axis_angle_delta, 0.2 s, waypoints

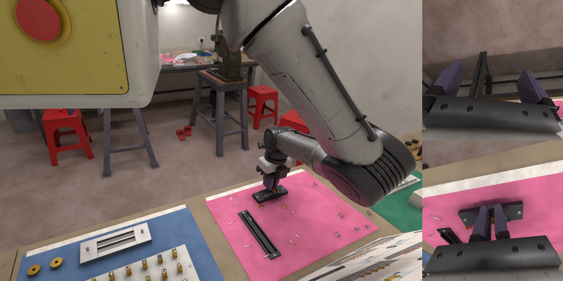R 245 -466 35, -1 0 -100, 32 -95 0, 10. L 537 186 182, 0 0 -100, 0 -100 0, 94. Base. Camera -339 -189 554, 86 -11 -51, -10 -99 3

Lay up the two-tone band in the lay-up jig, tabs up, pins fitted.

right position: 0.0 0.1 -0.3; rotation: 0.81 -0.47 -0.34 0.1; gripper: 0.9
left position: 0.0 0.1 0.0
base: 0.0 0.0 0.0
